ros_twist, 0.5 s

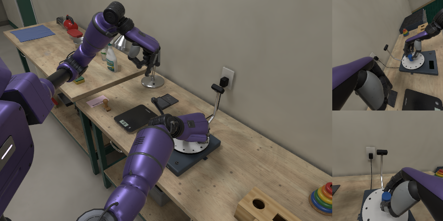R 784 500 113, -4 55 -84, 95 27 13, 37, tips 26 51 217, 37 114 219, 7 113 219, -22 109 213, -48 113 191. L 546 730 302, 0 0 -100, -100 -1 0, 0, tips 37 -77 140, 30 -84 218, 10 -76 130, -17 -70 116, -39 -68 105. Camera 701 -480 993, -3 79 -61, 100 6 2

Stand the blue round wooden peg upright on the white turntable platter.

right_twist: {linear: {x: 0.000, y: 0.000, z: -0.008}, angular: {x: 0.00, y: 0.00, z: 0.00}}
right_gripper: {position: 0.046}
right_thumb: {thumb_x: -0.004, thumb_y: -0.026, thumb_z: 0.004}
right_index: {index_x: 0.002, index_y: 0.021, index_z: 0.004}
right_middle: {middle_x: 0.000, middle_y: 0.017, middle_z: 0.003}
right_ring: {ring_x: 0.000, ring_y: 0.011, ring_z: 0.000}
right_little: {little_x: 0.000, little_y: 0.011, little_z: 0.000}
left_twist: {linear: {x: 0.000, y: 0.000, z: 0.000}, angular: {x: 0.00, y: 0.00, z: 0.00}}
left_gripper: {position: 0.000}
left_thumb: {thumb_x: 0.000, thumb_y: 0.000, thumb_z: 0.000}
left_index: {index_x: 0.000, index_y: 0.000, index_z: 0.000}
left_middle: {middle_x: 0.000, middle_y: 0.000, middle_z: 0.000}
left_ring: {ring_x: 0.000, ring_y: 0.000, ring_z: 0.000}
left_little: {little_x: 0.000, little_y: 0.000, little_z: 0.000}
